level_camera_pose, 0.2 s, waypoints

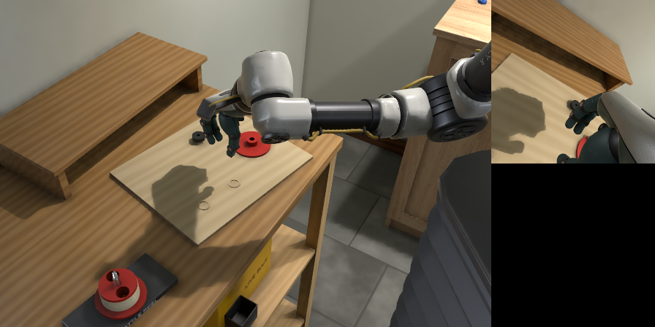R -39 641 746, 0 100 0, -60 0 80, 34, tips 15 22 124, 24 72 125, 6 71 125, -10 40 66, -22 39 60. Camera 1548, 0 68 73, 100 -1 0
R490660436500600500440500580034t500500500i500500500m500500500r500500500l500500500

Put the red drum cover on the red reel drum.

R495661444500600500453500588034
